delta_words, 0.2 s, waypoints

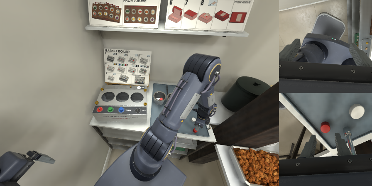R 414 686 298, 15 98 -11, 60 0 80, 41. L -312 384 -3, 0 100 0, 40 0 92, 110. Base. Head -47 48. Camera 767, 0 74 67, 100 0 0

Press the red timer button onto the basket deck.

R right 1 down 10 near 1 tipaway 0 close 1 L right 0 B500500500
